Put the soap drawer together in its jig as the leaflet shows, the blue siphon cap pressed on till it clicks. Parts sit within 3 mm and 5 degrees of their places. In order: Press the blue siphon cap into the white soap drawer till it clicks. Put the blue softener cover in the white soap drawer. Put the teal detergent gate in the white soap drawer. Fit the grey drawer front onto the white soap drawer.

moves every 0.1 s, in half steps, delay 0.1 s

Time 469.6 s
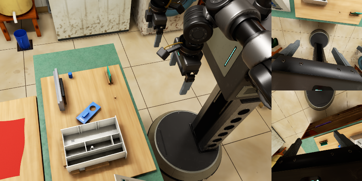C555 R535666440500600500517500401110e518592498 L548646368500600500483500599110e571570309

hold
B501500505
B505500517
B511500533
R497500495 B516501549
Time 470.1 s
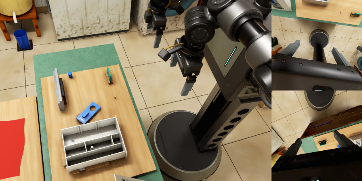C555 R532665436500600500521500402110e513592493 L549645365500600500479500598110e574570306

L496502493 B519501561
B521501569
L503500496 B522502572
B522502571
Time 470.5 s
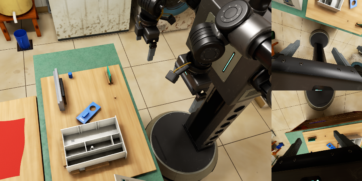C555 R522666414500600500540500408110e493592467 L552646347500600500460500592110e589570295

B520501564
B517501554
B513501542
B509500527
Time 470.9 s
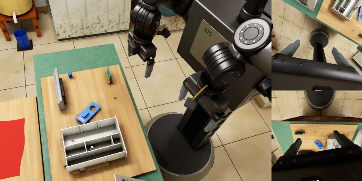C555 R518666394500600500554500416110e480592442 L558646334500600500446500584110e602570289

hold
R501500506 L501498506
hold
hold
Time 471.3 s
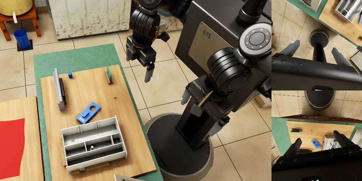C555 R518666393500600500556500417110e479593440 L559646333500600500444500583110e604570288

L499500498
hold
hold
hold
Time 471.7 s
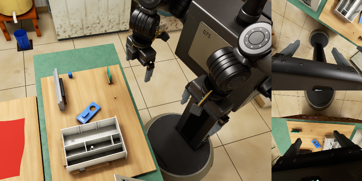C555 R518666392500600500556500417110e479593440 L558646333500600500444500583110e604570288

hold
hold
R485508505500508500460e499496516
R469518513500516500460e497494535
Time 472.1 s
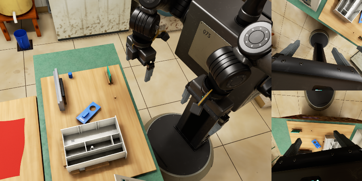C555 R517666393500600500554500416110e479592441 L558646333500600500444500583110e604570288

R448528526500526500460e495494554
R435536532500532500460e494496561
R426540534500538500460e497492566
R425542533500540500460e501488562
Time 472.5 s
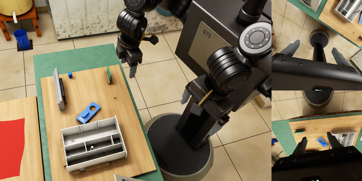C555 R505673399501600500535500406054e477591452 L558646333500600500444500583110e604570288

R425540533498540501500e502494555
R425542533498540501500e501500548
R426542534500538500500e494516543
R424542535501538502500e488530539
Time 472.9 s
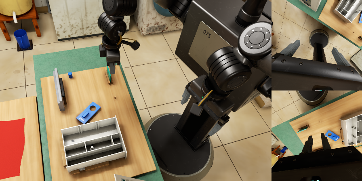C555 R489682405501600500508500400028e477592462 L559646333500600500444500583110e604570288

R424542535501538502500e485538537
R425544533501538502500e484540535
R426546534500540500500e485540534
R425546533498540501500
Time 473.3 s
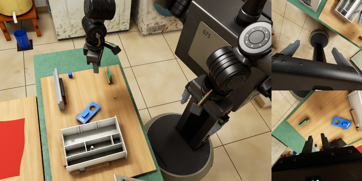C555 R474691412501600500481500402028e474600469 L558646333500600500444500583110e604570288

R425544533499538503500
R426546534501538502500
R427546533501538502500
R426548532501538502500
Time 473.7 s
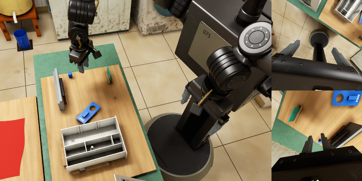C555 R459700419501600500455500411028e472608474 L558646333500600500444500583110e604570288

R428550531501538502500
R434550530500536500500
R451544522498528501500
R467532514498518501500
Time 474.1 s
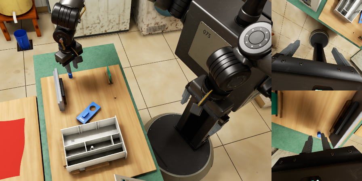C555 R445710425501600500435501424028e470615474 L558646333500600500444500583110e604570288

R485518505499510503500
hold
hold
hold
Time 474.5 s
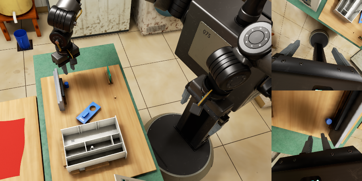C555 R444712425500600500432500427028e470617474 L558646333500600500444500583110e604570288

hold
R501496493499530498505
R502494486498562496500
R503494483496580497500
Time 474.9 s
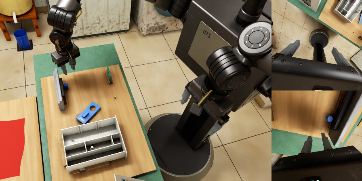C555 R444712424501600499418500442033e469618474 L558646333500600500444500583110e604570288

R501496484495580498500
R501496484496580500500
R501494484496580500500
R501494484496580500500
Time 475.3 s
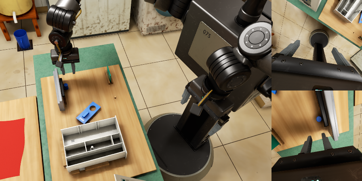C555 R444711421500600496400500494033e469620475 L558646333500600500444500583110e604570288

R501494484496582500500
R500496482496580500500
R501496484495582503500
R499496485495580504500e499504498
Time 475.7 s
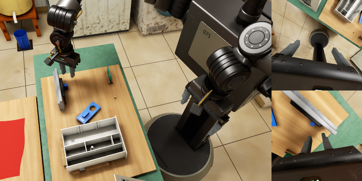C555 R444710417496600494413500549033e469623475 L558646333500600500444500583110e604570288

R499496485497580504500e498500492
R499498485496580502500e498490483
R499498485497578504500e498486479
R501498479497562504500e498488472
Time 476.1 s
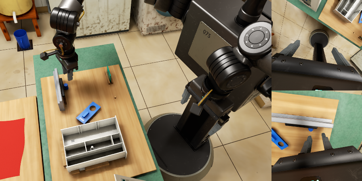C555 R444709414491599495453500588033e469621472 L558646333500600500444500583110e604570288

R503500474499542503500e496500469
R502510477501522502500e495510471
R501518479e496510478
R501514488
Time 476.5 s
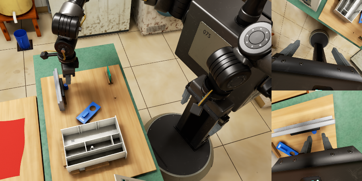C555 R444711410488599497471499596033e468622467 L558646333500600500444500583110e604570288

hold
R500500500
hold
hold
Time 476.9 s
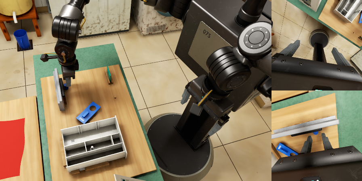C555 R444712409488599497471499596033e468622466 L558646333500600500444500583110e603570288

R497510499497500499500
R495520498
R494526496
R494526496
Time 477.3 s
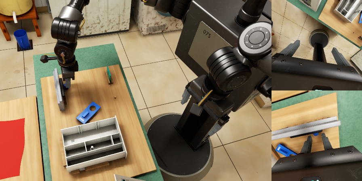C555 R443715409489599496471501596033e467625465 L558646333500600500444500583110e603570288

R495524498
R495518498500500500496
R496512497
R499508498
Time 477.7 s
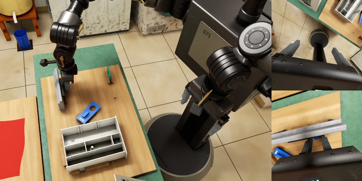C555 R442719408489599496471501596029e467627464 L558646333500600500444500583110e603570288

hold
R500500500
R500498500500500500470
hold
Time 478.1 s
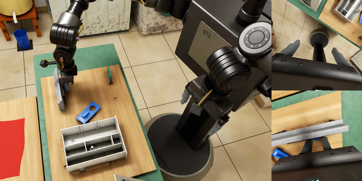C555 R442720408489599496471501596017e467627464 L558646333500600500444500583110e603570288

hold
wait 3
R507484501
R515470499500496500500
R524460481500484500500
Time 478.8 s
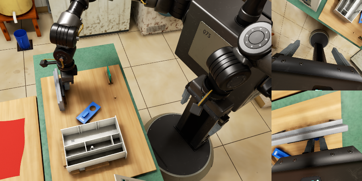C555 R443718408489599496471501596017e467626465 L558646333500600500444500583110e603570288

R531460458500470500500
R538462432500456500500
R543466414500448500500
R546466404500444500500e506470426
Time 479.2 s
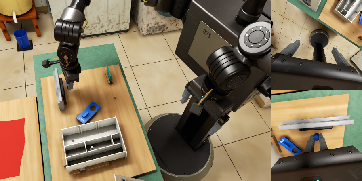C555 R450709396490599493445501584017e467621458 L558646333500600500444500583110e603570288

R545468402500442500500e509468424
R545472405500442500500
R544476407498444501500
R543480405498444501500
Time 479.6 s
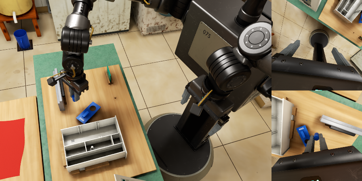C555 R459704379493599490419500559017e470616442 L558646333500600500444500583110e604570288

R542484404498444501500
R545486402500442500500
R544490403500444500500
R544496403500444500500
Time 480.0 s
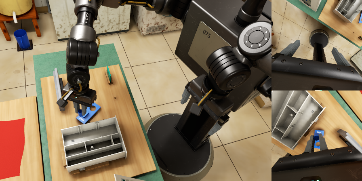C555 R467701360498599488403500523017e475614424 L558646333500600500444500583110e604570288

R543506405498444501500
R539522412498446501500
R534536423498450501500
R524542448500464500500
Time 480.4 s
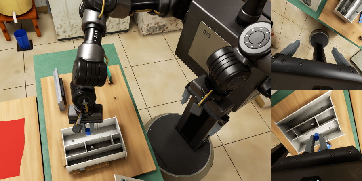C555 R476703341502599488401500485017e484616407 L558646333500600500444500583110e604570288

R511538472500478500500
R503522492498490501500
hold
R501500502
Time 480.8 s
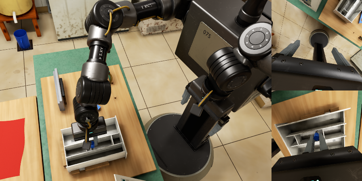C555 R478710336504599488405500470017e486620402 L558646333500600500444500583110e604570288

hold
hold
hold
R496502502502500499500
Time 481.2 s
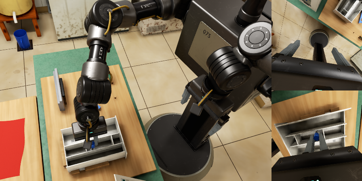C555 R478710336504599488405500470017e486620403 L558646333500600500444500583110e604570288

R494504505504502498500
R495506504
R498508501
R500510500
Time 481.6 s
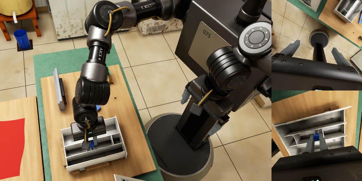C555 R477711336504599489404501471017e486621402 L558646333500600500444500583110e604570288

R500512500
R498512501
R500512500
R500508500
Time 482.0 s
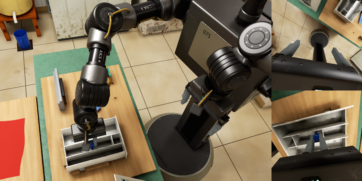C555 R477713336504599489404501471017e486622401 L558646333500600500444500583110e604570288

hold
hold
hold
R499506503
R501514502
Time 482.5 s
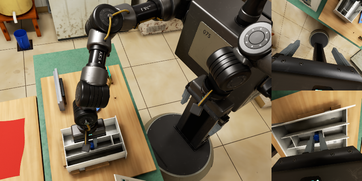C555 R477714336504599489404501471017e486623401 L558646333500600500444500583110e604570288

R500520500
R500520500
R500518500
R500514500
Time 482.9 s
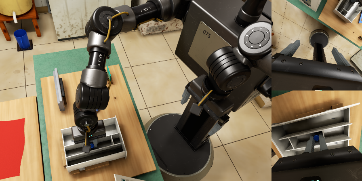C555 R477717336504599489404501471017e486625401 L558646333500600500444500583110e604570288

R500510500501500502500
hold
R500502500
R500494500
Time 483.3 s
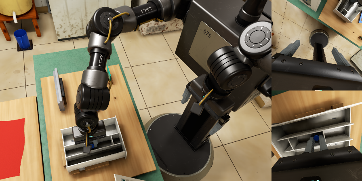C555 R477718336504599489404500471017e486625401 L559646333500600500444500583110e603570288

R500492500
hold
hold
hold
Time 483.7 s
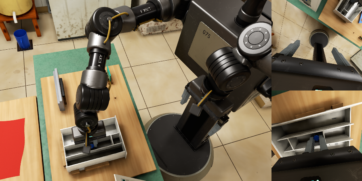C555 R477717336504599490404500471017e486625401 L558646333500600500444500583110e604570288

hold
hold
R500500500
R501504502500500500515
